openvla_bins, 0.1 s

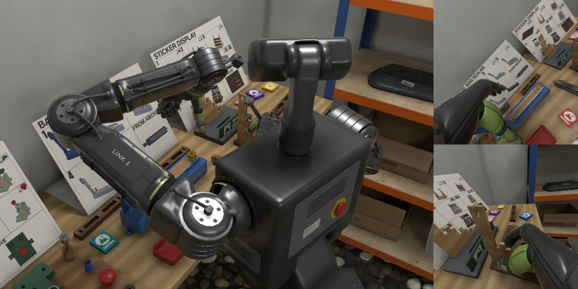R 108 -51 1516, -52 28 80, 63 -50 59, 22, tips 15 28 125, 23 66 126, 6 65 125, -10 40 64, -22 40 57. L -75 -60 1148, 0 80 60, 67 45 -60, 96, tips 15 12 123, 21 -106 124, 4 -106 125, -13 -107 122, -28 -104 102. Base. Camera 946, 0 -80 -60

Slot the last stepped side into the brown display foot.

133 125 121 128 128 128 60 128 128 128 128 128 128 128 128 128 128 128 128 129 127 130 128 128 128 128 128 128 255 128 128 128 128 128 128 128 128 128 128 128 128 128 128 128 128 128 128
